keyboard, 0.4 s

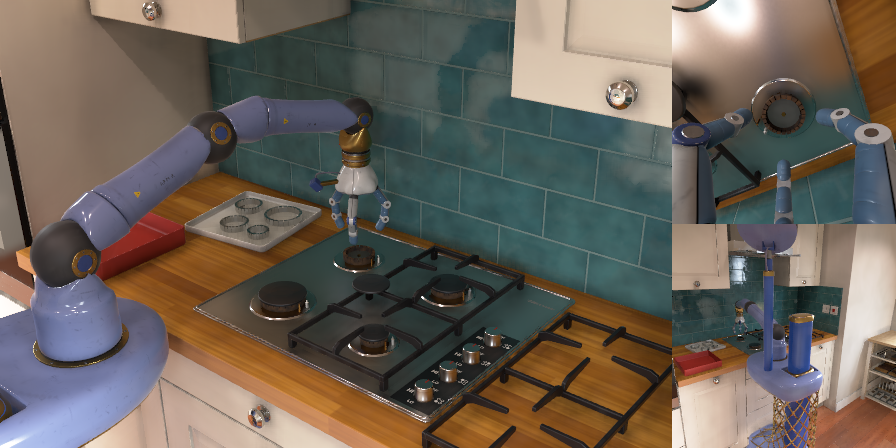R 22 805 1710, 0 100 0, 20 0 98, 81, tips 0 -49 146, 42 25 146, -42 24 147. Base. Camera 882, -1 42 91, 100 3 0

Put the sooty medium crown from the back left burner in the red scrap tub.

> f43 s2 x1
